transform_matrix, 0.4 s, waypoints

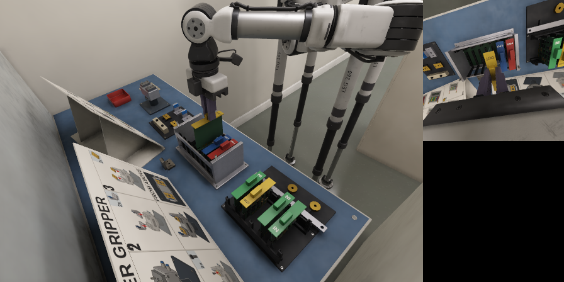R 681 30 196, 5 0 -100, 2 100 0, 11. Base. Camera 940 423 535, -39 -62 -68, -77 62 -12
matrix: -0.998 0.022 0.051 0.681 0.021 1.000 -0.002 0.030 -0.051 -0.001 -0.999 0.196; gripper: 0.011
base: 0.000 0.000 0.000

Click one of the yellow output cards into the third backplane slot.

matrix: -0.999 0.022 0.040 0.678 0.021 1.000 -0.004 0.029 -0.040 -0.003 -0.999 0.192; gripper: 0.000
